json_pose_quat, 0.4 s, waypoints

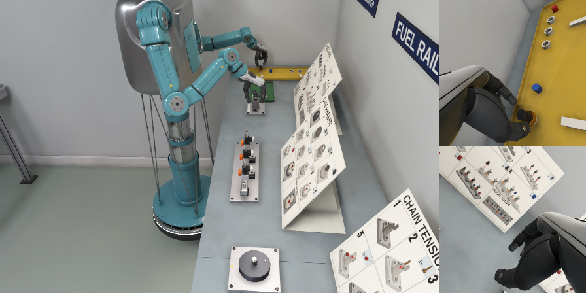R 400 -171 1023, 0 0 -100, 100 0 0, 22, tips 15 21 124, 15 73 125, 6 43 74. L 416 479 916, 0 0 -100, -69 -72 0, 21, tips 15 -23 124, 16 -72 125, 7 -44 74. Base. Camera 431 -1445 1704, -12 80 -58, 99 11 -6
{"right": {"position": [0.400, -0.171, 1.023], "rotation": [0.001, 0.707, 0.708, 0.001], "gripper": 0.022, "thumb": [0.015, 0.021, 0.124], "index": [0.015, 0.073, 0.125], "middle": [0.006, 0.043, 0.074]}, "left": {"position": [0.416, 0.479, 0.916], "rotation": [0.000, 0.928, -0.373, -0.001], "gripper": 0.021, "thumb": [0.015, -0.023, 0.124], "index": [0.016, -0.072, 0.125], "middle": [0.007, -0.044, 0.074]}, "base": [0.000, 0.000, 0.000]}

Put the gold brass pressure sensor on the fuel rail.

{"right": {"rotation": [0.001, 0.708, 0.707, 0.000], "thumb": [0.015, 0.022, 0.124], "middle": [0.006, 0.043, 0.075]}, "left": {"position": [0.416, 0.479, 0.902], "rotation": [0.000, 0.928, -0.373, 0.003], "gripper": 0.013, "thumb": [0.015, -0.028, 0.124], "index": [0.016, -0.068, 0.125], "middle": [0.007, -0.043, 0.073]}}
